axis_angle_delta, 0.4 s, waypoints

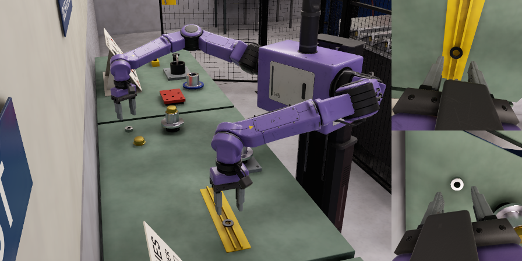R 511 -540 77, 0 0 -100, -100 -10 0, 55. L 601 209 72, 0 0 -100, -91 41 0, 50. Base. Camera 1215 911 766, -53 -73 -44, -80 60 -4

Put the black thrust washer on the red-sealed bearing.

right position: 0.0 0.0 0.0
left position: 0.1 -0.4 -5.0; rotation: -0.06 -0.95 0.31 0.2
base: 0.0 0.0 0.0
